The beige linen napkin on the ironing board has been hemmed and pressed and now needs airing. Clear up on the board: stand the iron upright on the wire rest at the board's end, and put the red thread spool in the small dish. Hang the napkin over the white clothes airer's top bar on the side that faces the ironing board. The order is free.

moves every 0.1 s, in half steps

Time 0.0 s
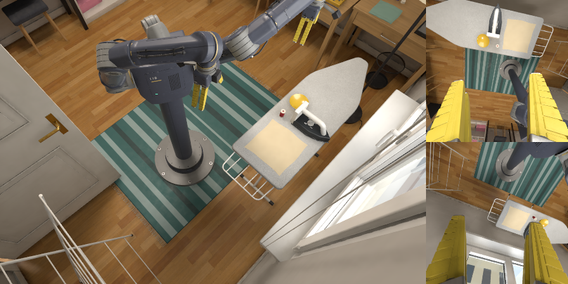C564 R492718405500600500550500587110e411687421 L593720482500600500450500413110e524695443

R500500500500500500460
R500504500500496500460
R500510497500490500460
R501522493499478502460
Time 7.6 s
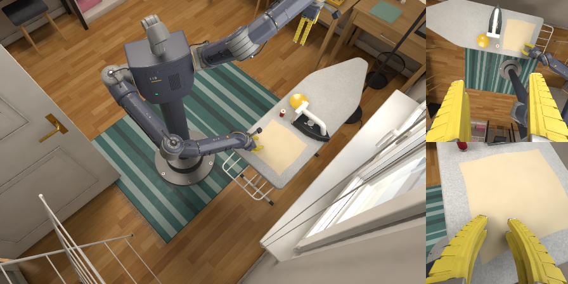C564 R560873425557579524539500408037e447801389 L593720482500600500450500413110e524695443

hold
R500504500
R500506500
hold
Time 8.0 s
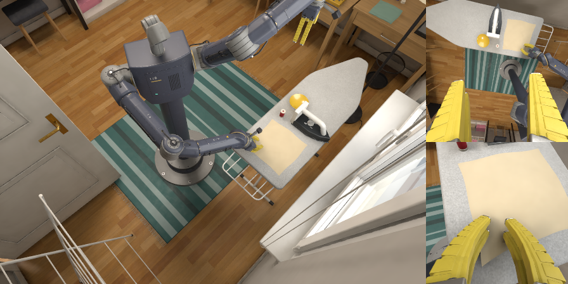C564 R560873425557579524539500408027e447801389 L593719482500600500450500413110e524695443

R498508499
R498508499500500500490
R500508500500500500490
R500508500500500500490
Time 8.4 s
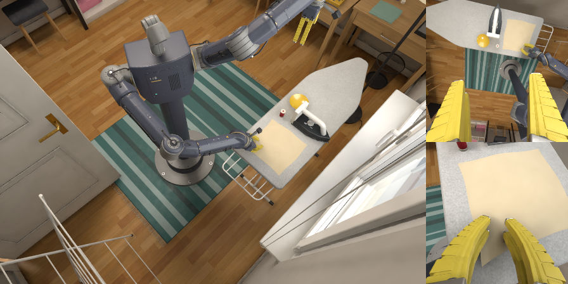C564 R560873425557579524539500408027e447801389 L593719482500600500450500413110e524695443

hold
R498506499500500500490
R498506499500500500490
R500506500500500500490
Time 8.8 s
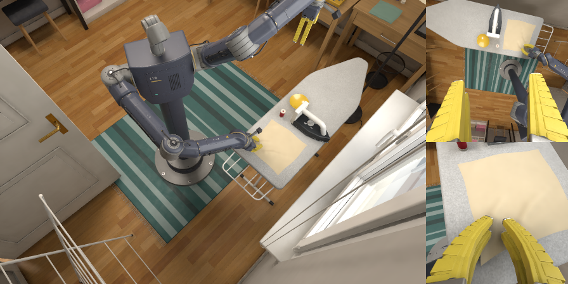C564 R560873425557579524539500408014e447801389 L593719482500600500450500413110e524695443

hold
R500506500
hold
hold
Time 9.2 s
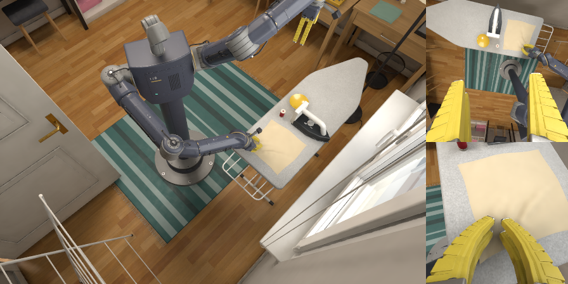C564 R560874425557579524539500408012e447801389 L593719482500600500450500413110e524695443

R500500500500500500494
R500502500500500500494
R501506498
hold
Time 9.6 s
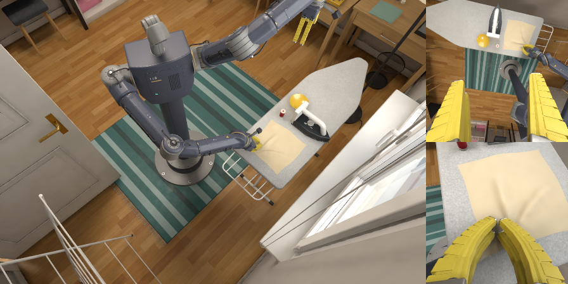C564 R560874425557579524539500408004e447801389 L593719482500600500450500413110e524695443

hold
hold
hold
hold
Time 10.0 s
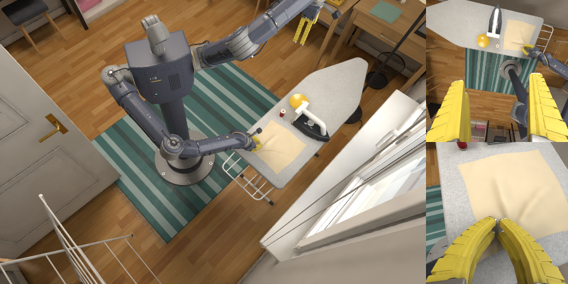C564 R560874425557579524539500408004e447801389 L593719482500600500450500413110e524695443

hold
hold
hold
hold
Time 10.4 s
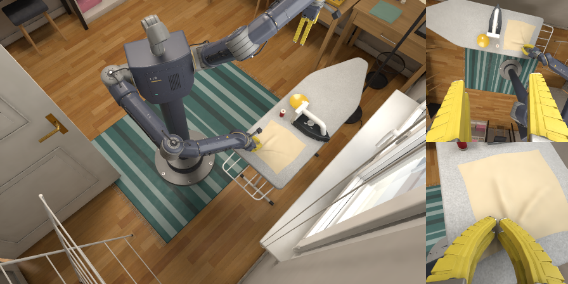C564 R560874425557579524539500408004e447801389 L593719482500600500450500413110e524695443

hold
hold
hold
hold
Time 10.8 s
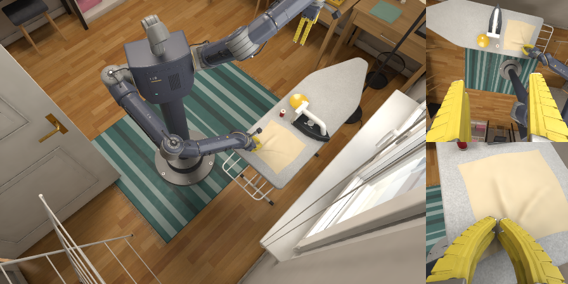C564 R560874425557579524539500408004e447801389 L593719482500600500450500413110e524695443

hold
hold
hold
hold
